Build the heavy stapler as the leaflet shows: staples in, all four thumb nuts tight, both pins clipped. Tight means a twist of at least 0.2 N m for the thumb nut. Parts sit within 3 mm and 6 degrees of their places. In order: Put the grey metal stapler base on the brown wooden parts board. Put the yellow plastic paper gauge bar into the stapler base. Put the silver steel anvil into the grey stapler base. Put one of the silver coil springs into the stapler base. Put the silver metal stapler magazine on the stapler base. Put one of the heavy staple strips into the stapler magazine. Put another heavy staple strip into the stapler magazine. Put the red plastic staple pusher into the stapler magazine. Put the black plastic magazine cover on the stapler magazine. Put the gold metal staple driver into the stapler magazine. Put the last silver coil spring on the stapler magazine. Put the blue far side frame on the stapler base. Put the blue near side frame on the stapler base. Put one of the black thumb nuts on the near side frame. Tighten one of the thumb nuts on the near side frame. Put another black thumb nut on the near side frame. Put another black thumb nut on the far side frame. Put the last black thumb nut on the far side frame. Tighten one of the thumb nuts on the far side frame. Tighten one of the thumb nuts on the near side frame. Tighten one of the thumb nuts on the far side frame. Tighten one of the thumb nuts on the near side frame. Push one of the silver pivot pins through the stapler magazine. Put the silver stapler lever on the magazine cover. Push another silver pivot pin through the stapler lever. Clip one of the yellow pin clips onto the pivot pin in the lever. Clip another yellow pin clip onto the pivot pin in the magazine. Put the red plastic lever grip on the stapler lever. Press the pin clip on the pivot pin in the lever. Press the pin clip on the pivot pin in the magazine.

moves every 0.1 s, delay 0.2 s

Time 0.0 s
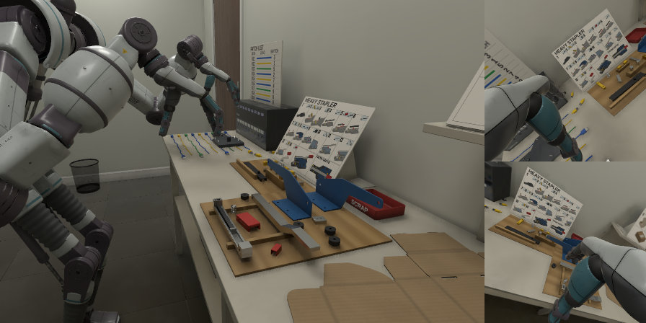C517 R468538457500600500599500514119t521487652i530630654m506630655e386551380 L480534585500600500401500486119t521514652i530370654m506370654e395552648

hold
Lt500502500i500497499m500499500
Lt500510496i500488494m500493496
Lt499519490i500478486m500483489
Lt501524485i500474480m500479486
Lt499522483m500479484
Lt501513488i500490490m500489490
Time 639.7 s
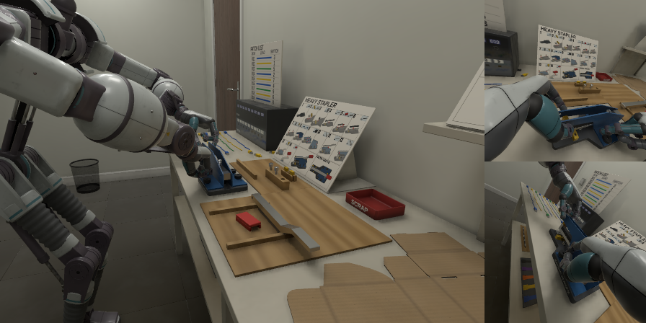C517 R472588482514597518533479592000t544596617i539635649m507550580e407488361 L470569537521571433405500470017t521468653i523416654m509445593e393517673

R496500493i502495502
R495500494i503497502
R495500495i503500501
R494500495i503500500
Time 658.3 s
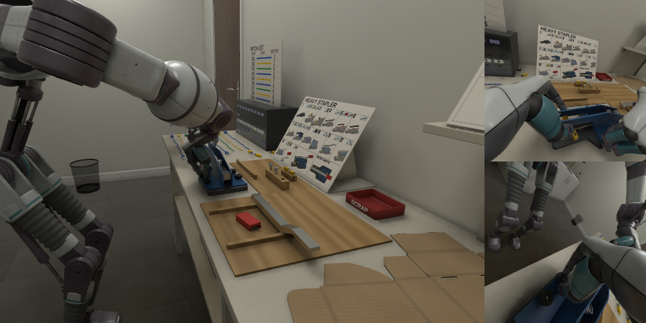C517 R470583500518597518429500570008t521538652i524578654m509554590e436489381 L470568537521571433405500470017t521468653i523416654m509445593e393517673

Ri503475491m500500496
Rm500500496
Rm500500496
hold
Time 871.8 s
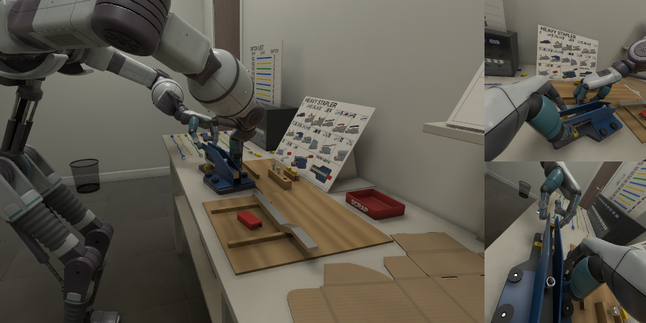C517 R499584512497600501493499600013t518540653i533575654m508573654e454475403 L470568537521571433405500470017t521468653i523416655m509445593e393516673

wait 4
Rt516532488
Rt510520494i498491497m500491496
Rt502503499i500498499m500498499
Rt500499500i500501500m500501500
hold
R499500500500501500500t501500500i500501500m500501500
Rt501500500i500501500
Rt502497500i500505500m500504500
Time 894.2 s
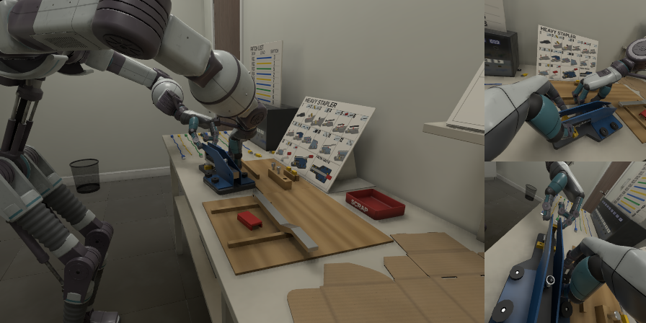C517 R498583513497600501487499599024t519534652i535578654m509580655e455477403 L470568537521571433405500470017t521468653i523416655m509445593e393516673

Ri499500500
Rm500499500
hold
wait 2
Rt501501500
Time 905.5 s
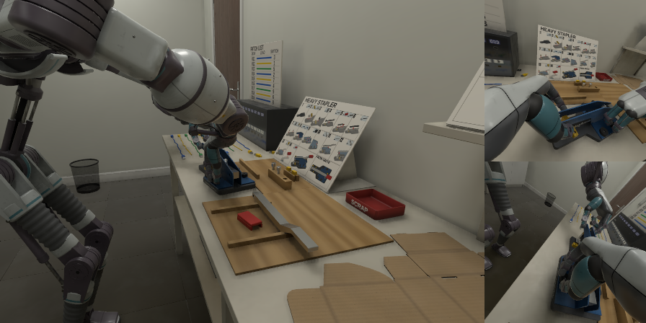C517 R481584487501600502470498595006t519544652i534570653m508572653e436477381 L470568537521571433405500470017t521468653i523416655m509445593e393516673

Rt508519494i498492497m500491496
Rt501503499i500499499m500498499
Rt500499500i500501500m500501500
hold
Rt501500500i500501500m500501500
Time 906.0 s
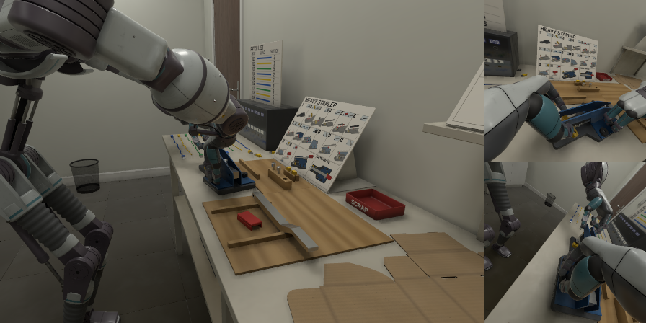C517 R481584487501600502470498595008t519543652i533571654m508572653e436477381 L470568537521571433405500470017t521468653i523416655m509445593e393516673

Ri500501500m500501500
Rt501498499i500504500m500504500
Rt502492500i500510501m500508501
Rt503488500i500514501m501510501
Rt503491501i500512501
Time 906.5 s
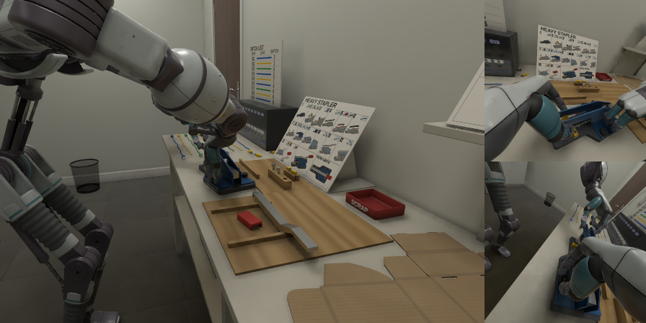C517 R481583487501600502471498596013t518540653i534574654m508574653e436477381 L470568537521571433405500470017t521468653i523416655m509445593e393516673

Rt501497501i500504500m501504500
Ri500499500
hold
hold
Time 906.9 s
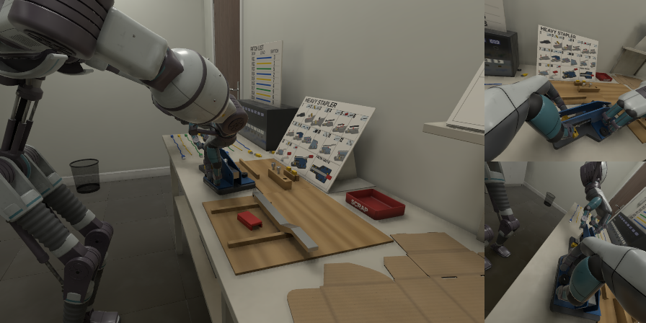C517 R481583487501600502471498596035t521530653i534587655m508584654e436477381 L470568537521571433405500470017t521468653i523416655m509445593e393516673

Ri500499500
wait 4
R500500500500498500500
R500500500500495500500
R500500500500490500500
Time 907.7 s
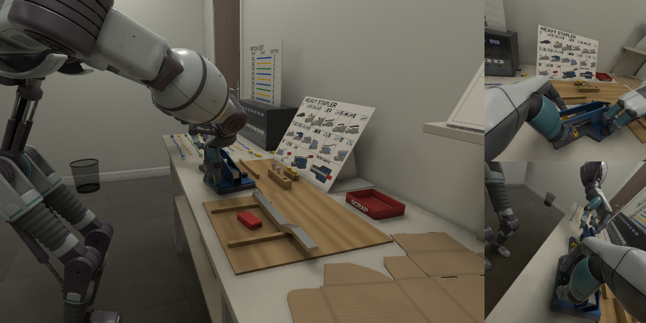C517 R481583487501600502471498596033t521531653i534585655m509584654e436477381 L470568537521571433405500470017t521468653i523416655m509445593e393516673

R500500500500487500500
R500500500500485500500
R500500501500484500500e512500512
R500500500500483500500
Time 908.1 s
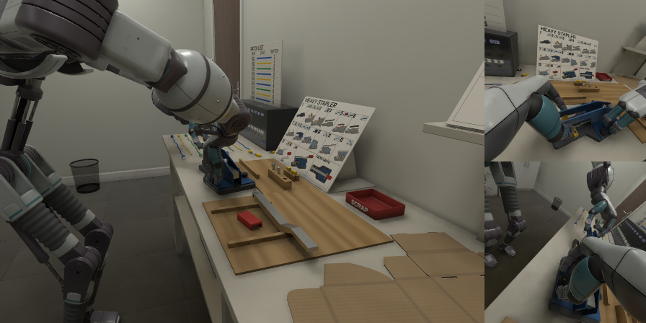C517 R481583487501600502460498591033t521531653i534585655m509584654e438479383 L470568537521571433405500470017t521468653i523416655m509445593e393516673

R500500500499483500500
R500500500499483500500
R500500500499484500500
R500500501500484500500e512499514
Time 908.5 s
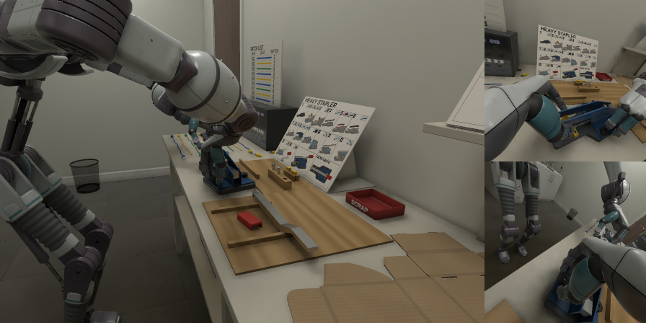C517 R481583487501600503439498580033t521531653i534585655m509584654e442479387 L470568537521571433405500470018t521468653i523416655m509445593e393516673

R500500501500485500500
R500500501499489500500
R500500500499493500500
hold
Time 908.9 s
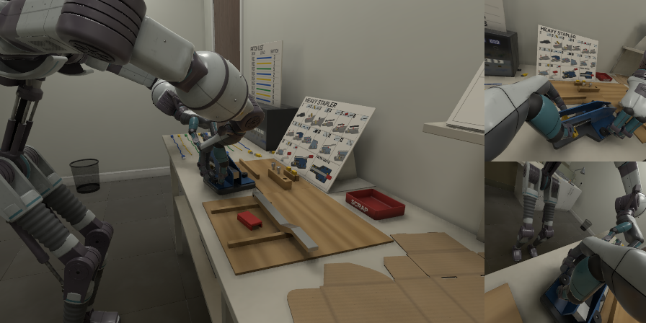C517 R481583487500600503423498564033t521531653i534585655m509584654e446480392 L470569537521571433405500470017t521468653i523416655m509445593e393516673

hold
hold
hold
hold
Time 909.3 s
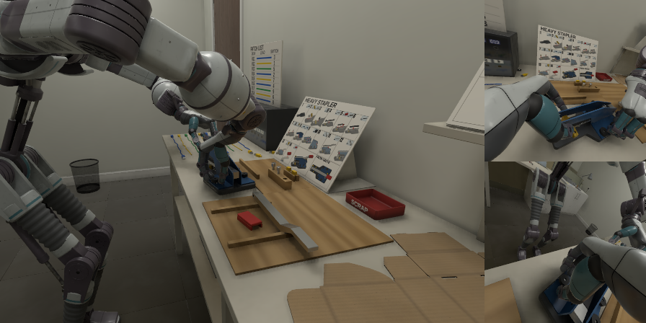C517 R481583487500600502419499559033t521531653i534585655m509584654e448480393 L470568537521571433405500470017t521468653i523416655m509445593e393516673

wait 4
R501500499
hold
hold
hold
Rt500504500i500497500m500497500
Rt500506500i500495500m500496500
Ri500495500m500496500
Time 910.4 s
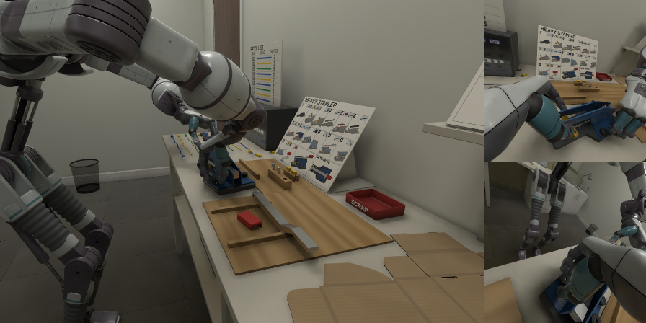C517 R482583487500600502419499559033t521531653i534585655m509584654e448480393 L470568537521571433405500470017t521468653i523416655m509445593e393516673

Rt500505500i500495500m500496500
Rt500505500i500495500m500496500
Rt500505500i500495500m500496500
Rt500500499i500495500m500496500
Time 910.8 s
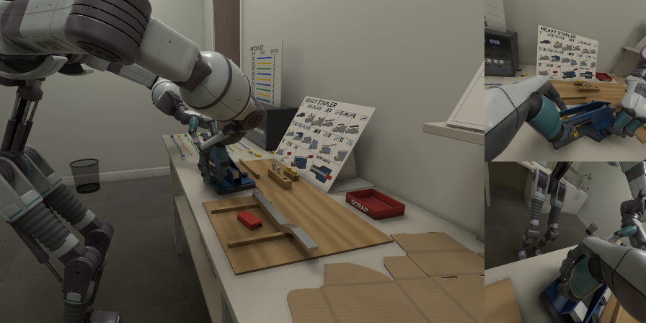C517 R482583487500600502419499559021t521537654i534578655m509579654e448480393 L470568537521571433405500470017t521468653i523416655m509445593e393516673

Rt501507498i499497499m500498499
Rt502520494i498492497m500493497
Rt504532489i498487495m499488494
Rt504534486i498485494m499486493
Rt504534486i498484494m499485493
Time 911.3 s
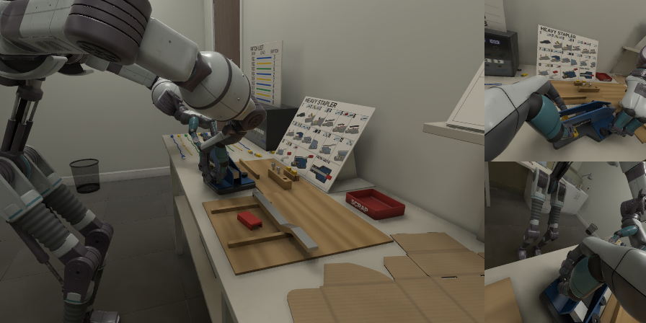C517 R482583487500600502419499559016t521540653i533576655m509577654e448480393 L470568537521571433405500470017t521468653i523416655m509445593e393516673

Rt504533487
Rt504532487
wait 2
R499499501500504500500
R499499501500508500500
R499499501500510500500
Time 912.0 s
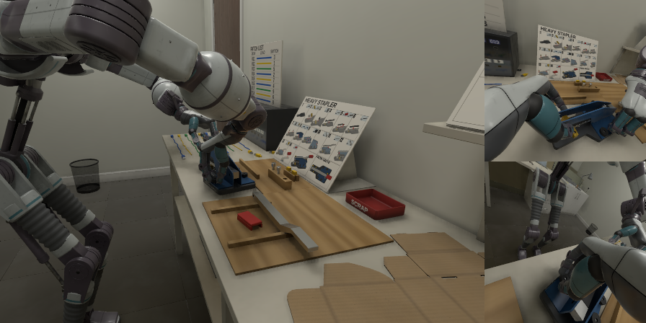C517 R482583487500600502419499559013t521541653i535574654m508577654e448480393 L470568537521571433405500470017t521468653i523416655m509445593e393516673

R499499501500511500500
R500499501500511500500e493498492
R500500501501510500500
R500500501501507500500
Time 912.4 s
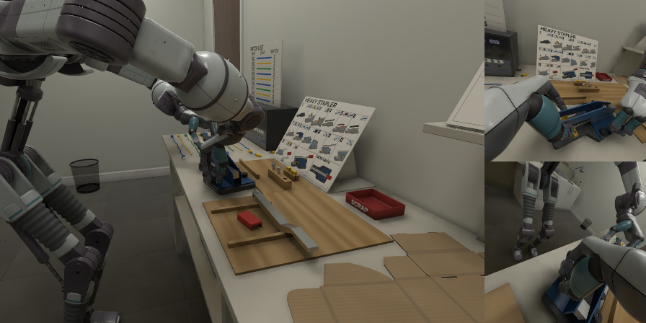C517 R482583486500600502427499568013t520541653i535573654m508577654e445480391 L470568537521571433405500470017t521468653i523416655m509445593e393516673

hold
Rt508532487m499482492
hold
hold
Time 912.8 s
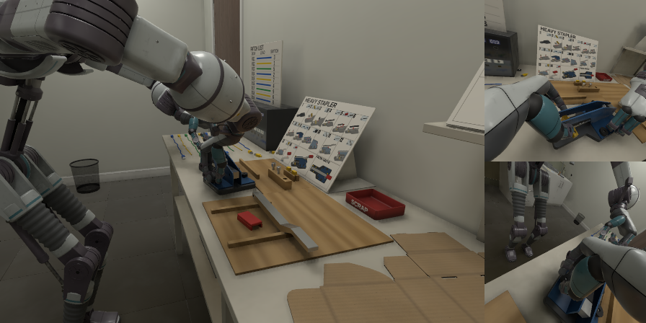C517 R481583486501600502433499575013t519541653i535572653m508578654e443480389 L470568537521571433405500470017t521468653i523416655m509445593e393516673

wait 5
R501499502500505500500
R501500502500509500500
R501500502500511500500
R501500502500511500500e495496494
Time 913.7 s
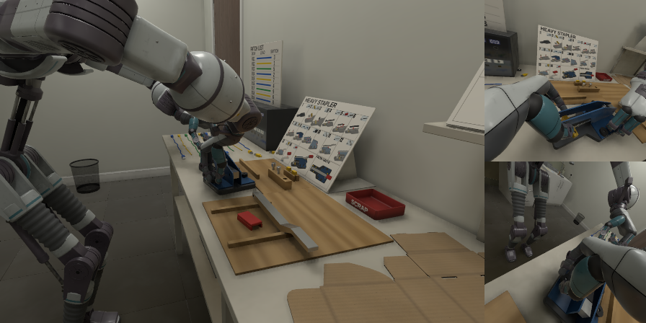C517 R481583486500600502435499576013t519541653i535572653m508578654e443480388 L470568537521571433405500470017t521468653i523416655m509445593e393516673

R501500502500511500500t508532487i496489496
R502500502500511500500
R502499501500508500500
hold
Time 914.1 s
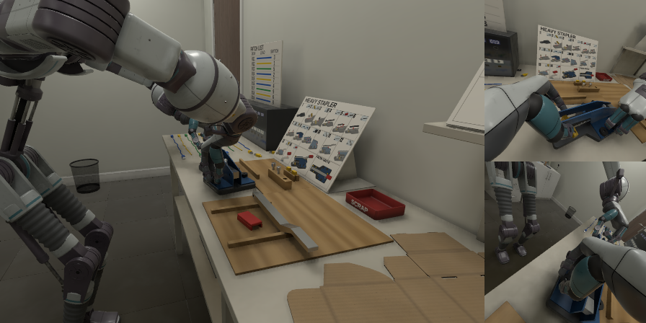C517 R481584486500600502446499584012t519542653i534571653m508578654e441479386 L469568537521571433405500470018t521468653i523416655m509445593e393516673

Li499501500
hold
hold
hold
hold
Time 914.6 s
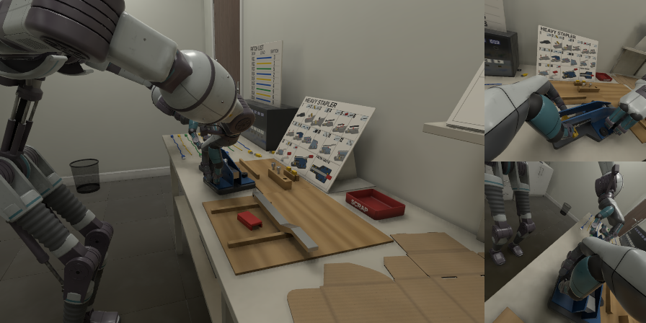C517 R481583486500600502451499587013t520542653i533572654m508578654e439479384 L470568537521571433405500470017t521468653i523416655m509445593e393516673

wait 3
R503500502500505499500
R503500502500509499500
R503500501500512500500 Li500501500
R503500501500512500500
R503500501501512500500e494495494
R503500501501511499500
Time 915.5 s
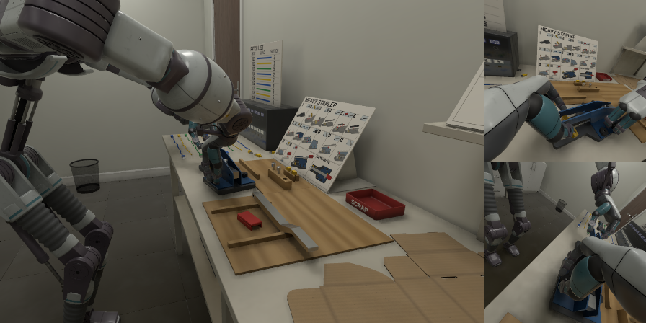C517 R481583486501600501459499591013t520542653i533572654m508578654e438479383 L469568537521571433405500470018t521468653i523416655m509445593e393516673

R503500501500508499500 Li500501499
Rt510532487m500481491
hold
hold
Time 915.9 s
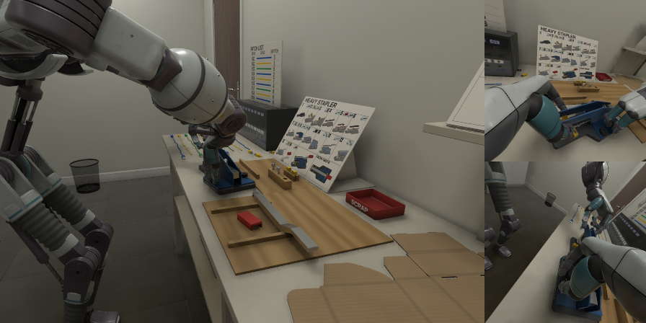C517 R481583486501600502471499596013t519542653i533572654m508578654e436477380 L469568537521571433405500470017t521468653i523416655m509445593e393516673

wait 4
Li500500501
hold
Rt506518495i499494498m499489496
Rt501502500i500499500m500499500 Li500501500
Rt500499500i500501500m500501500
R503500500500501500500
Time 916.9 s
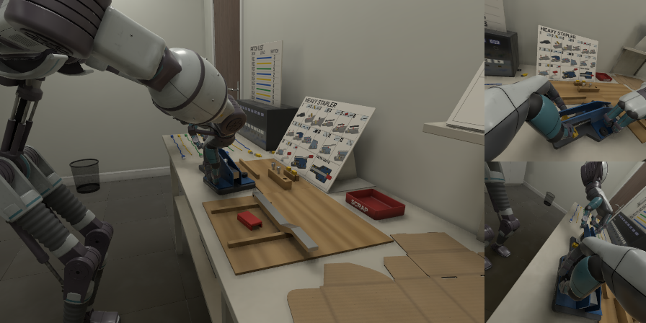C517 R481583486501600502471499596013t519542653i533572654m509579654e436477380 L469568537521571433405500470018t521468653i523415655m509445593e393516673

Rt500500499i499501499 Li500501499
Rt500500499i499501500m500501500
Rt500496500i499504500m500504500
Rt501490500i500510500m500509499
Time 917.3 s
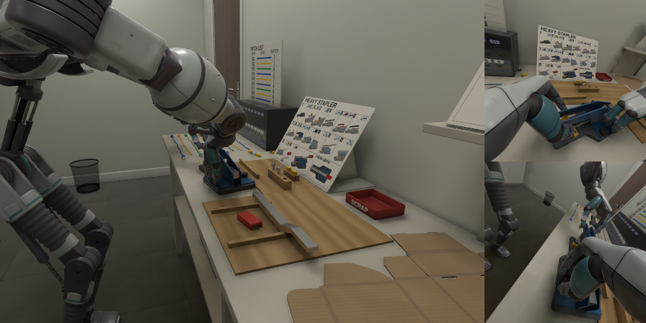C517 R481583487501600502472499596018t519539653i534574654m509580655e436477380 L470568537521571433405500470017t521468653i523416655m509445593e393516673

Rt502491501i500511500m500507500
Rt502495500i500510500m500503500
Ri500503500m500499500
R500500500i500499500m500497500
